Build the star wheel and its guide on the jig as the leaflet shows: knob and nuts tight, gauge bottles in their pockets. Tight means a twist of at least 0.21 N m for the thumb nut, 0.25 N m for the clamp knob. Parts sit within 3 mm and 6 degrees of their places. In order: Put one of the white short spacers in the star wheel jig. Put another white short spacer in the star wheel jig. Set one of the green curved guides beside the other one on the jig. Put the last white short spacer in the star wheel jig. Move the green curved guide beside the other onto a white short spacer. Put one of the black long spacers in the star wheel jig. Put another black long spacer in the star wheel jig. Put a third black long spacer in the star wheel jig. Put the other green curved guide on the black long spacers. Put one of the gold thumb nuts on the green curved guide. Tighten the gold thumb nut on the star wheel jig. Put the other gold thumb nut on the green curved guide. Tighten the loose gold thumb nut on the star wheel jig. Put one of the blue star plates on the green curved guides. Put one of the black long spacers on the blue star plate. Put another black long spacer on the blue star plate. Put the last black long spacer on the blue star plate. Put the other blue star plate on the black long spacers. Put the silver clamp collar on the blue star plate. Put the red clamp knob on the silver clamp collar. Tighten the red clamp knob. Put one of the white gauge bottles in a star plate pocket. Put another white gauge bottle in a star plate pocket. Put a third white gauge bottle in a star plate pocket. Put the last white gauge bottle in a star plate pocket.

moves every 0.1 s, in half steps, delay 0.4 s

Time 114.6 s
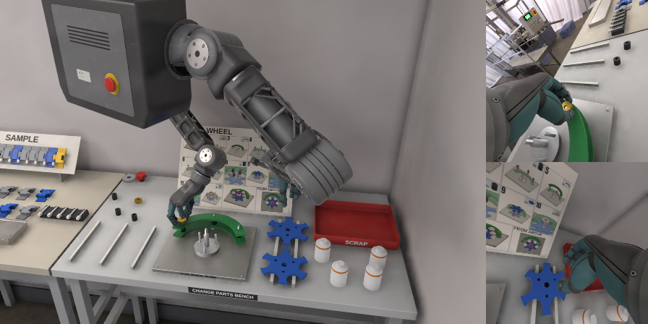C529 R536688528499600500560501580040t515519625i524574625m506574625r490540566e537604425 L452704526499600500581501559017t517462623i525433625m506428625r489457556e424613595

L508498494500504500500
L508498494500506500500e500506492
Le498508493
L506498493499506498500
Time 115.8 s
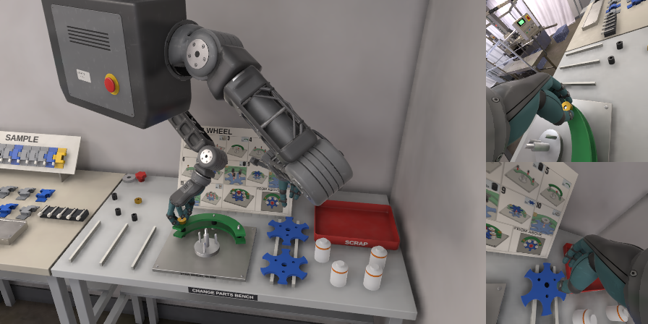C529 R536688528499600500560501580040t515519625i524574625m506574625r490540566e537604425 L452704526499600500585501552017t516462623i524433625m506428625r489457556e423615593

L509498492499508498500
L502500499500500500500
hold
hold
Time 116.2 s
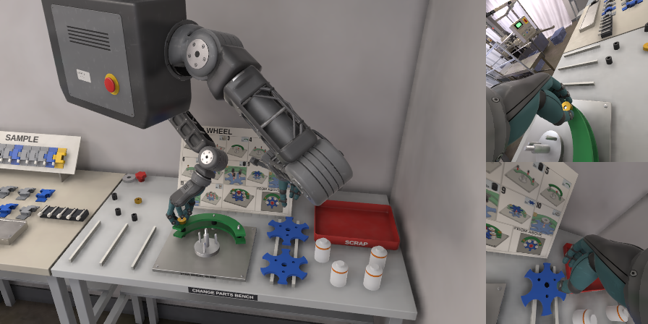C529 R536688528499600500560501580040t515519625i524574625m506574625r490540566e537604425 L452704526499600500588501548017t516462623i524433625m506428625r489457556e424615592

Lt495475488i498509497m500518493
hold
L501500496500500500500t498476489i499505499m499519493
hold
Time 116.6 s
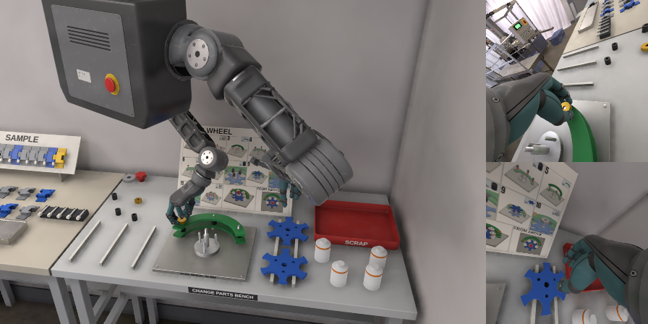C529 R536688528499600500560501580040t515519625i524574625m506574625r490540566e537604425 L452704526498600500588501548015t514462623i524436624m507426625r489457556e424615592

Lt500476489
hold
L501500498500500500500t501474488m498522492
hold
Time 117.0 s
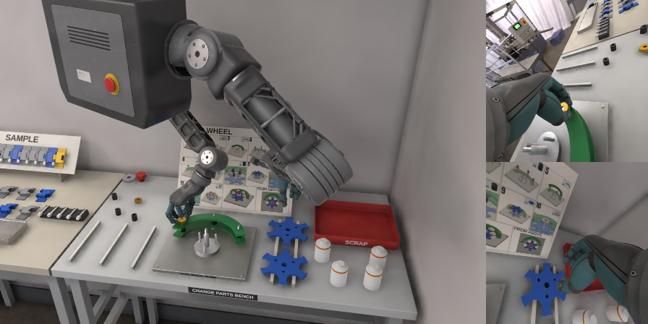C529 R536688528499600500560501580040t515519625i524574625m506574625r490540566e537604425 L452704527498600501588501548013t511461622i523440623m508426625r489457556e424615593

Lt502474488
hold
Lt503475488m499523491
L500500500
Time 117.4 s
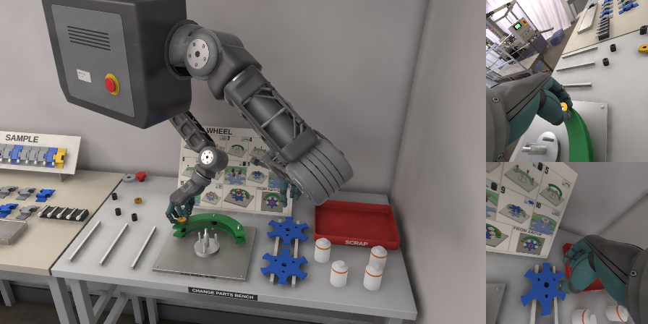C529 R536688528499600500560501580040t515519625i524574625m506574625r490540566e537604425 L452704527498600501588501548010t511460622i522444622m507426625r489457556e424615593

Lt504474488
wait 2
L501500496t502483493m499516495
L503498489498500499500t500496499m500504499
L507498485499500498500t499502500i500498500m500499500
L507498485t498503500i500496501m500497500
Lt499509500i500492501m500494500r500500501
L504498487t501520501i501483503m499490500r500501505
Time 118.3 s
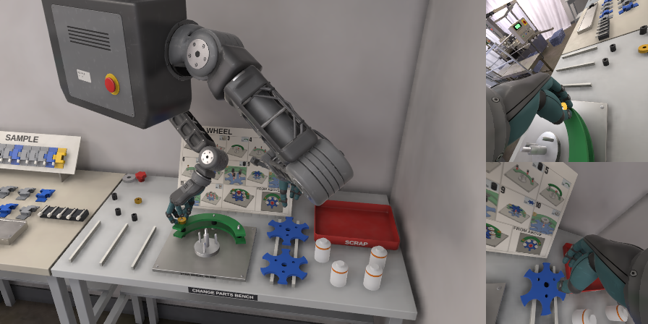C529 R536688528499600500560501580040t515519625i524574625m506574625r490540566e537604425 L452704527498600501588501548010t513460623i522444622m508426625r489457556e424615593

Lt502517501i501480503m498491500
Lt502510501i500478503m498496500r500501505
Li499491500m499504500r501501505
L501500504500500500500t501501500i500503500m500508500r501501504
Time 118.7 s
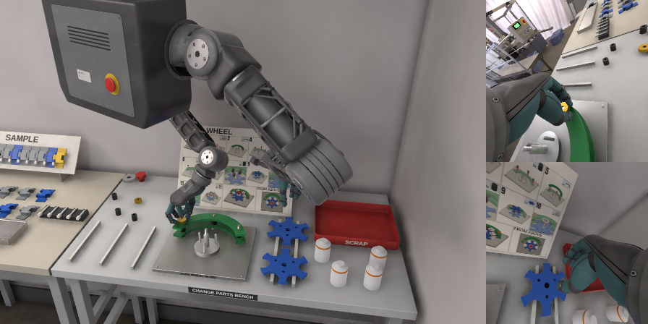C529 R536688528499600500560501580040t515519625i524574625m506574625r490540566e537604425 L452704527499600501588501547018t512464623i523441622m508422625r489457556e424615592

Li500507500m500510500r500501503
L500500500t501500500
Lm500504500
Lr500500501
